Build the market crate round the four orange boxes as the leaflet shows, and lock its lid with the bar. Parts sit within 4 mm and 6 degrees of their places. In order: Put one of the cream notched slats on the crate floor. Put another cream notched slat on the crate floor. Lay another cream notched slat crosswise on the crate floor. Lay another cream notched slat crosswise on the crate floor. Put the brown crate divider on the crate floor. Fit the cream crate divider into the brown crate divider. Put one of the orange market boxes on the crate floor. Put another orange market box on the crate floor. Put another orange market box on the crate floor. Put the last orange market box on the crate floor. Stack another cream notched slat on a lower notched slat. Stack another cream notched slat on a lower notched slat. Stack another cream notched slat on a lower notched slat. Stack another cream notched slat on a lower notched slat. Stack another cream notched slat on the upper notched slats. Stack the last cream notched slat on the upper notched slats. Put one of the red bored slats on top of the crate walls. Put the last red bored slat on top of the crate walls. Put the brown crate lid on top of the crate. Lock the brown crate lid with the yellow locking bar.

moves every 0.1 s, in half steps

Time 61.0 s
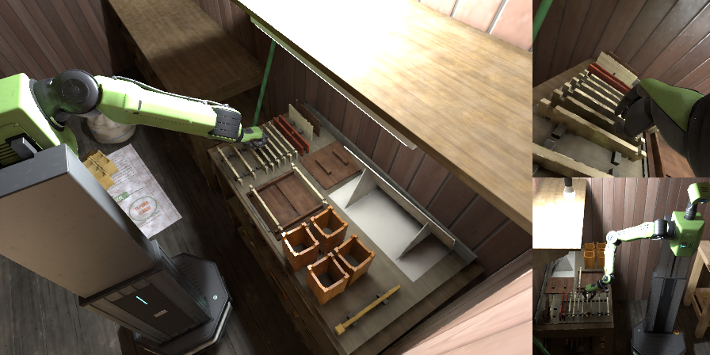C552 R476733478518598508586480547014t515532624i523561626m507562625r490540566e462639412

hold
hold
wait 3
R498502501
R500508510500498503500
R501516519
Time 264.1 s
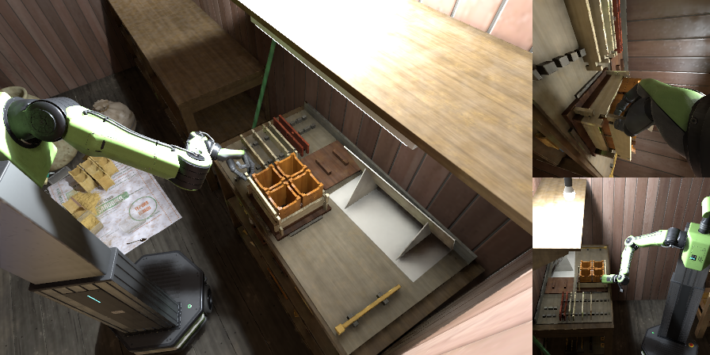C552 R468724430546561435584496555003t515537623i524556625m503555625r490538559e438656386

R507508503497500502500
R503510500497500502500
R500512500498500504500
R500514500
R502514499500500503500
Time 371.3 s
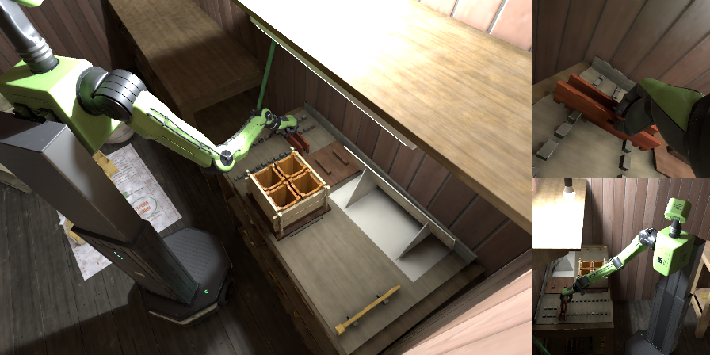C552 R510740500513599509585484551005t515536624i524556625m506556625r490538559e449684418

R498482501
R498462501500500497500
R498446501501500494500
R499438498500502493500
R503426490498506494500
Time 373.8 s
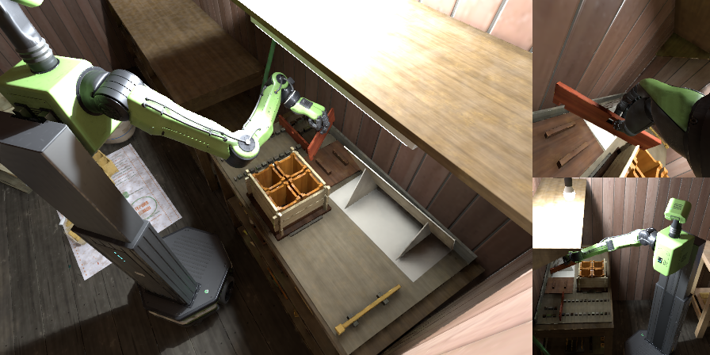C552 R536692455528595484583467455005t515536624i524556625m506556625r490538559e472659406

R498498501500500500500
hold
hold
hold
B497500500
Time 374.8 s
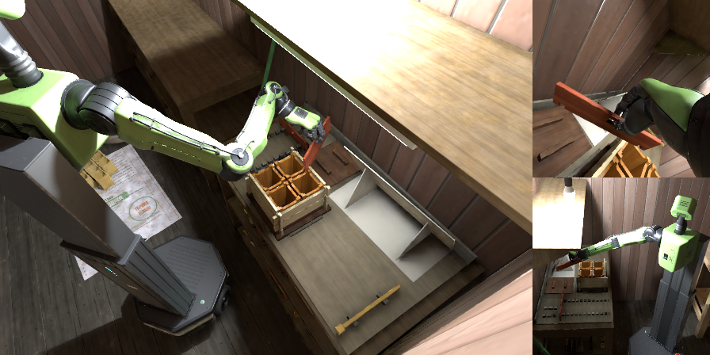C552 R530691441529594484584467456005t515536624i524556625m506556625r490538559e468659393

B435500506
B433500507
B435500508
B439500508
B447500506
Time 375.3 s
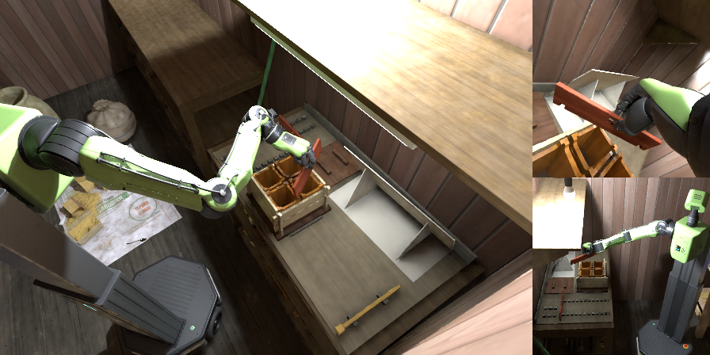C552 R520691413529594485585467458005t515536624i524556625m506556625r490538559e458659364

B457500505
B469500504
B483500502
hold
hold
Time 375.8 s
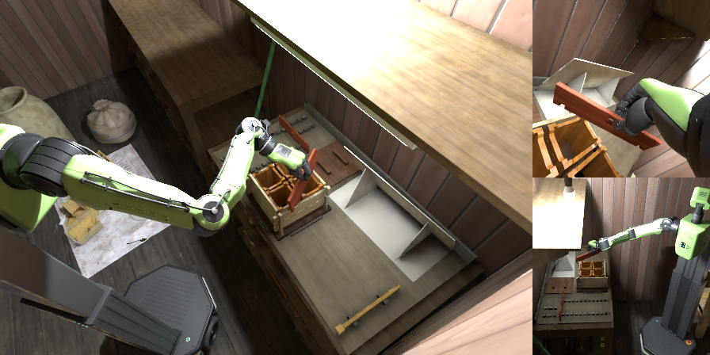C552 R516691404529595485585467459005t515536624i524556625m506556625r490538559e454659352

hold
hold
hold
hold
R498490501e500490500
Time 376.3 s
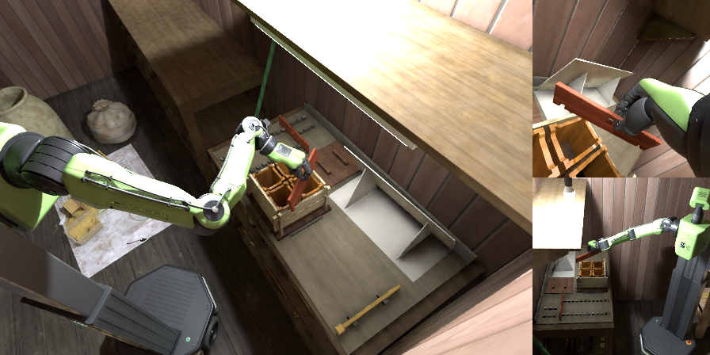C552 R516691404529595485585467459005t515536624i524556625m506556625r490538559e455659352

R500474503e500474500
R498456501e500458500
R499446498e500452500
R499446498e500450500
R499456498e500454500
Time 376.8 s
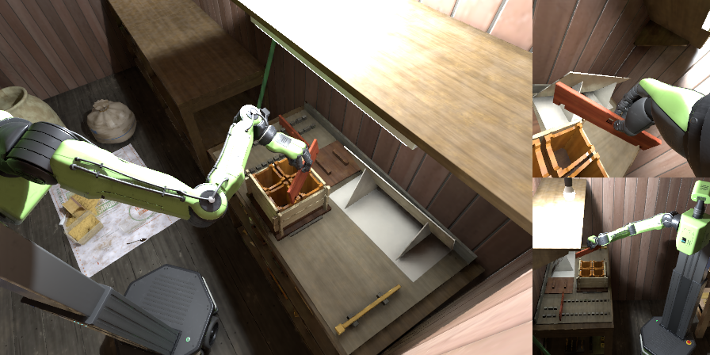C552 R516680405529594485585467459005t515536624i524556625m506556625r490538559e455649353

R500470500e499466498
hold
hold
hold
hold
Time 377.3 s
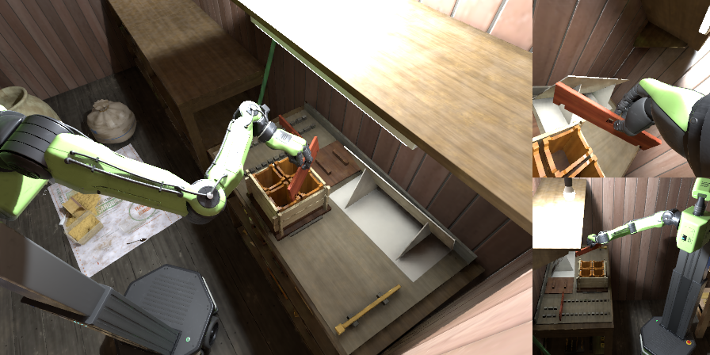C552 R517677405529595485585467459005t515536624i524556625m506556625r490538559e454644352

R499506498504508502500
R498516494505516504500
R499526491507524507500
R500530490510530507500
R499532488510532507500
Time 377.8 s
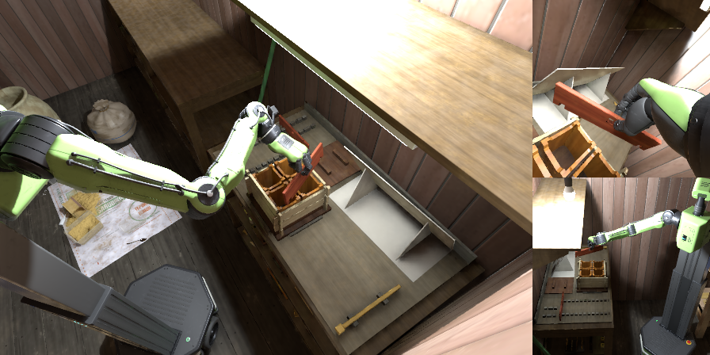C552 R516683403522597486577474442005t515536624i524556625m506556625r490538559e453647357

R498534487507534507500
R497536485507534507500
R497538485506534505500
R497536485506532505500
R496536488505530504500
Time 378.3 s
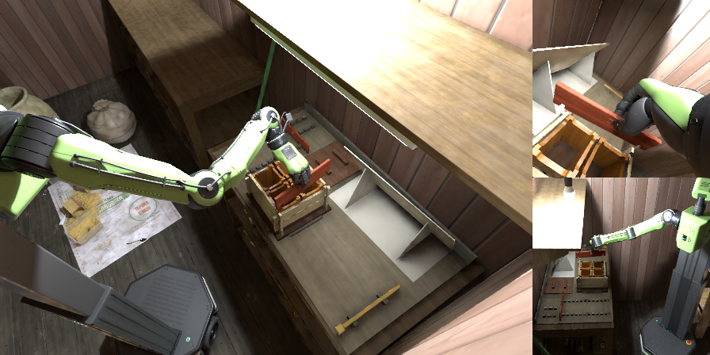C552 R515693399512598487558483420005t515536624i524556625m506556625r490538559e451650365

R496536488505526504500
R496534491502518503500
R498518494501510502500
R499506498
hold
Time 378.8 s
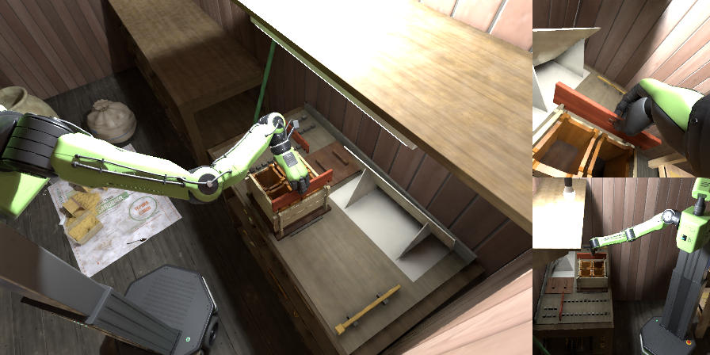C552 R515699398509599488548485414005t515536624i524556625m506556625r490538559e450650369

hold
hold
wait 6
R499498498
R496498495499500498500
hold
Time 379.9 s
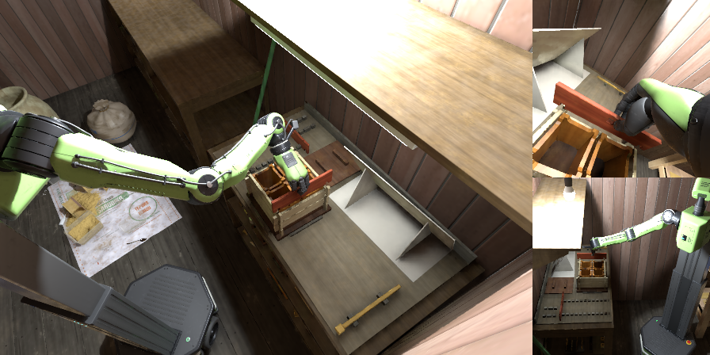C552 R515698397510599488548484414005t515536624i524556625m506556625r490538559e450651368

R498500497499500498500
R499504498
R499508498
R500512500
R500514500501500502500
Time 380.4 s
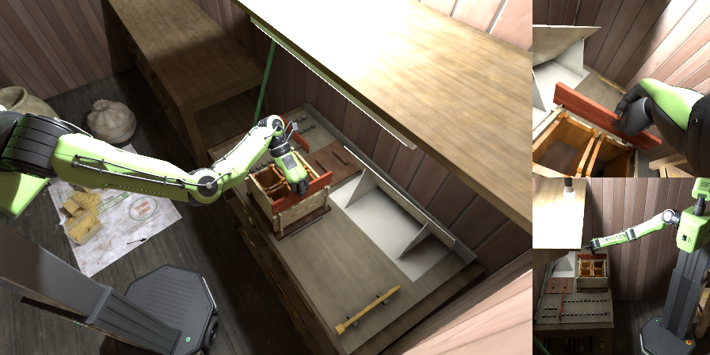C552 R515700397510599488548484414005t515536624i524556625m506556625r490538559e449651368

R500516500
R500516500
R500516500502500499500
R500514500
R499516498
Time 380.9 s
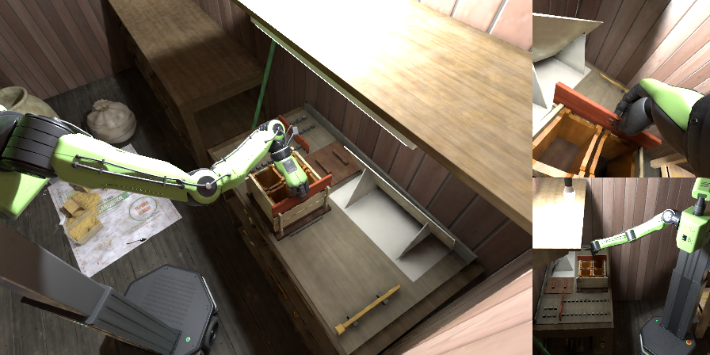C552 R515705397510599489548486414005t515536624i524556625m506556625r490538559e449652368

R500516497501500502500
R502512499
hold
R498500501
hold
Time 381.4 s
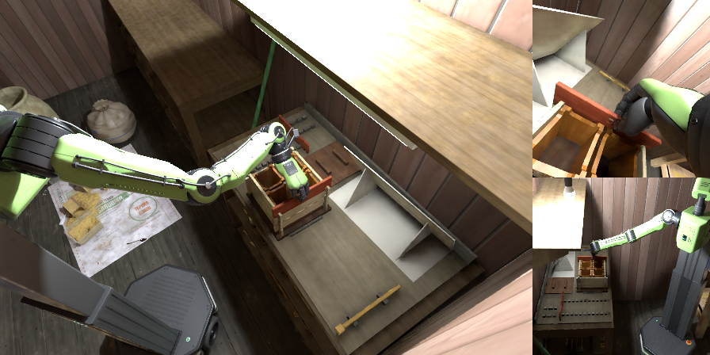C552 R515707397509599490548487414005t515536624i524556625m506556625r490538559e448653369

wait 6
R499500498
hold
hold
R500500500
Rt501507498i499496499m500497499
Rt500502499i500499499m500499499
R500498500t500499500i500501500m500501500
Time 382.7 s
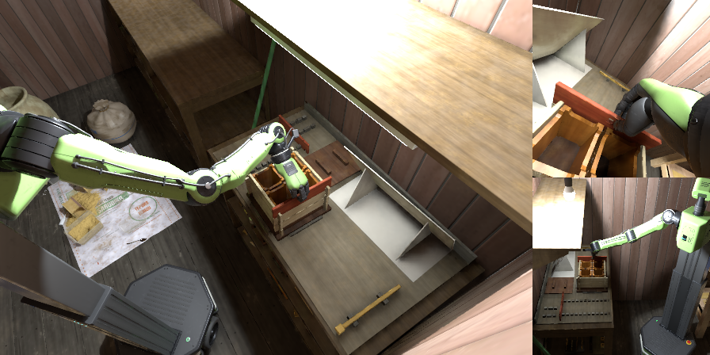C552 R515707396509599489548486414006t515535624i524556625m506557625r490538559e448653369

R500496500t500498500i500502500m500502500
R500492500499500498500t500498500i500503500m500503500
R500476500
R498462501496498498500i500503500m500502500r500500501
R497460507496488495500r500501504
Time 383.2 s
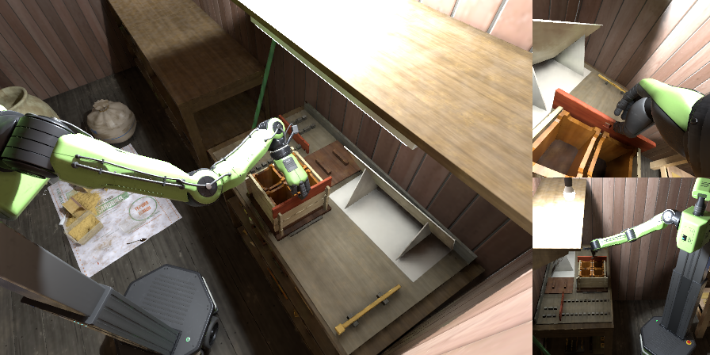C552 R515701397510599488549484414012t515533624i524560625m506560625r490538560e449652368

R494472512497476492500
R493484517499468491500t500499500m500501500r500501504
R491492519500464490500r500501503
R493498517500462490500r500501503
R491502519501462492500r500501502
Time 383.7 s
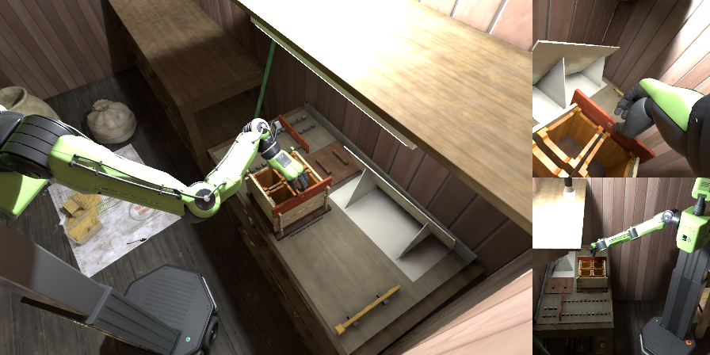C552 R514698401521597492571479433014t515532624i524561625m506561625r490540565e449653357

R492502520501462492500
R494504519501462492500
R493504517500462493500
R493506517501462494500
R495508516501462494500
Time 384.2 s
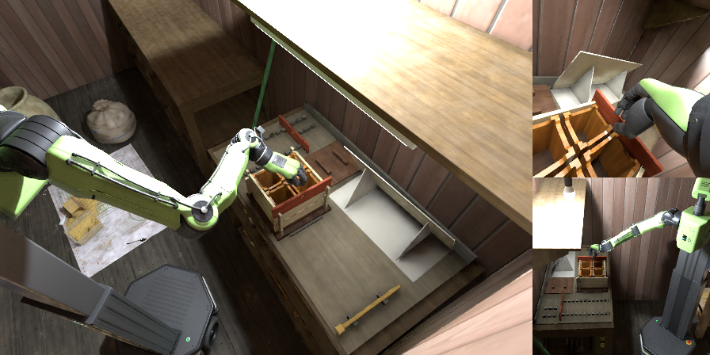C552 R512699406529596502588474460014t515532624i524561625m506561625r490540566e449651346

R495512514501462494500
R497516512499462496500
R498516511499462496500
R499518508500464497500
R499516506500468497500
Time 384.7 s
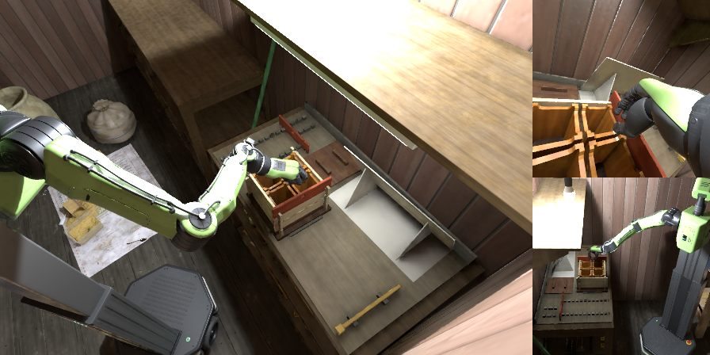C552 R512703408530595511595471491014t515532624i524561625m506561625r490540566e450646337

R500516503499474498500
R500510503499480498500
R500506503500488500500
hold
hold
hold
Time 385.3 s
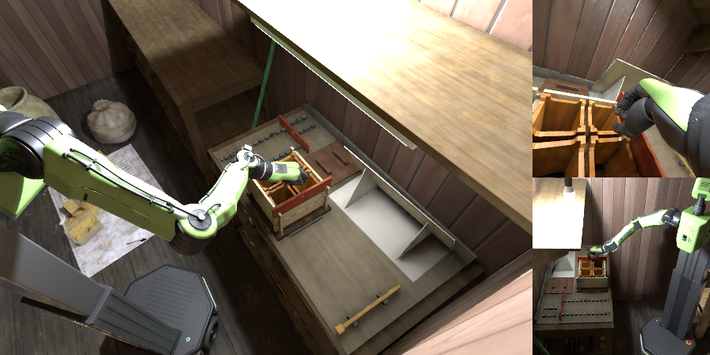C552 R512705409529595514595470503014t515532624i524561625m506561625r490540566e451643334

B503500501
B511500503
B522500507
B535500511
B546501515
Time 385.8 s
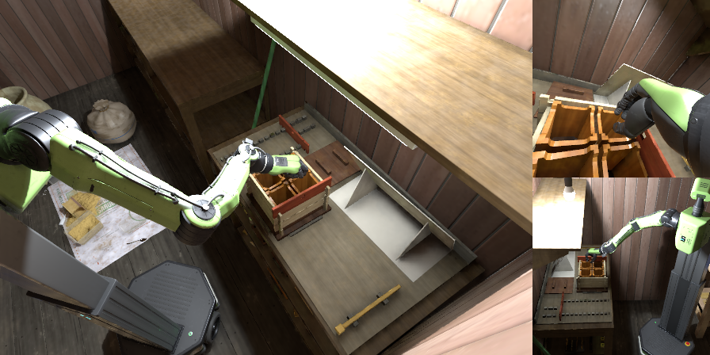C552 R513704419529595515595470505014t515532624i524561625m506561625r490540566e453643344

B555501518
B562501520
B566501520
R498500501 B568501522
B568501522
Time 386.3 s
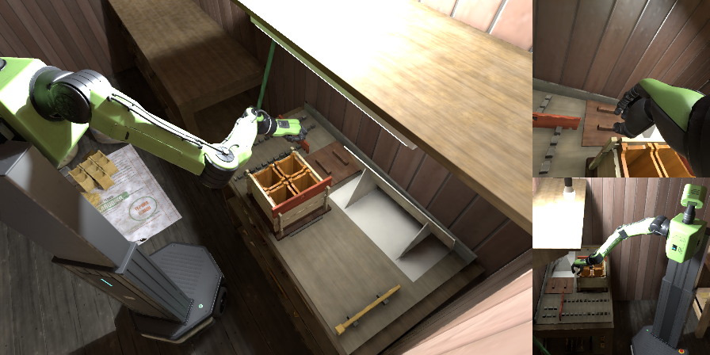C552 R515705463527595517595471512014t515532624i524561625m506561625r490540566e461643383

B566501522
B562501521
B554501518
B545501515
B534501511
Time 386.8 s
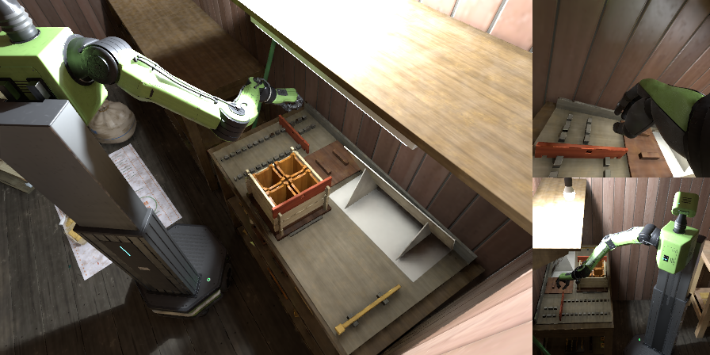C552 R514705505526595518594471518014t515532624i524561625m506561625r490540566e466644421

B523500506
B511500501
R500498493
hold
hold
